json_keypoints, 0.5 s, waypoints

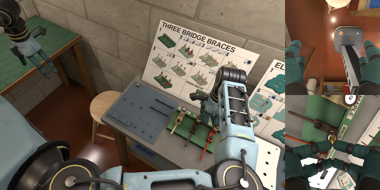R 522 -392 945, -1 0 -100, 93 38 0, 1, tips 19 -9 109, 19 9 109, -19 6 108, -19 -6 108. L 318 250 1047, 0 0 -100, 0 -100 0, 112, tips 19 66 131, 19 -66 131, -19 -66 131, -19 66 131. Base. Camera 93 -344 1553, 51 29 -81, 52 -86 2
{"right": {"points": [523.3, -392.9, 1065.2, 512.6, -396.4, 945.3, 532.4, -388.4, 945.2], "thumb": [18.6, -8.7, 109.2], "index": [18.6, 8.8, 109.3], "middle": [-18.6, 5.9, 107.9], "ring": [-18.6, -5.8, 107.9]}, "left": {"points": [318.2, 249.9, 1167.2, 318.0, 183.9, 1047.2, 318.0, 315.6, 1047.1], "thumb": [18.6, 66.1, 131.0], "index": [18.6, -66.1, 131.0], "middle": [-18.6, -66.1, 131.0], "ring": [-18.6, 66.1, 131.0]}, "base": [0.0, 0.0, 0.000]}

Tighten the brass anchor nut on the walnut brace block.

{"right": {"points": [501.2, -388.1, 1063.5, 495.2, -379.4, 943.6, 507.5, -395.2, 943.5], "thumb": [18.6, -3.7, 106.3], "index": [18.6, 0.9, 104.3], "middle": [-18.6, 1.9, 105.3], "ring": [-18.6, -1.8, 105.4]}, "left": {"points": [318.5, 250.0, 1167.0, 318.4, 184.0, 1047.1, 318.4, 315.7, 1047.0]}, "base": [0.1, -0.1, 0.000]}
